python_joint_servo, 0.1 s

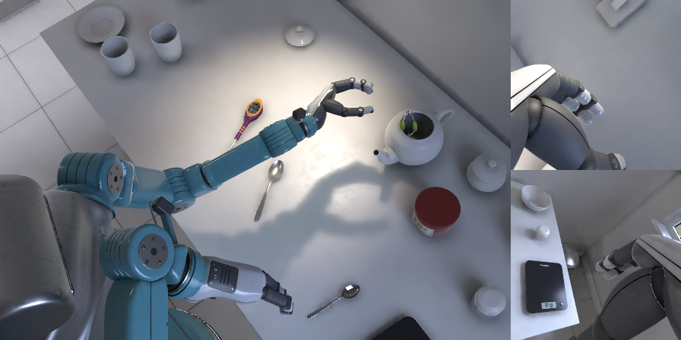R joints 133 5 -72 93 -92 108 -92, 407 40 1241, 0 0 -100, 100 0 0, 96, tips 15 -12 123, 21 106 124, 4 106 125. L joints 16 19 27 98 -19 -32 127, 564 587 982, 100 8 2, 7 -99 13, 50, tips 15 -15 124, 21 -79 125, 4 -79 125. Torso joints 270. Camera 543 -168 2059, -16 45 -88, 98 15 -11
right.servo_j([2.321, 0.084, -1.253, 1.628, -1.608, 1.886, -1.614])
right.gripper.move(0.096)
right.move_thumb(0.015, -0.012, 0.123)
right.move_index(0.021, 0.106, 0.124)
right.move_middle(0.004, 0.106, 0.125)
left.servo_j([0.286, 0.335, 0.470, 1.717, -0.331, -0.552, 2.220])
left.gripper.move(0.050)
left.move_thumb(0.015, -0.015, 0.124)
left.move_index(0.021, -0.079, 0.125)
left.move_middle(0.004, -0.079, 0.125)
torso.move(0.270)

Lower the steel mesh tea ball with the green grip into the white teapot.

finish()
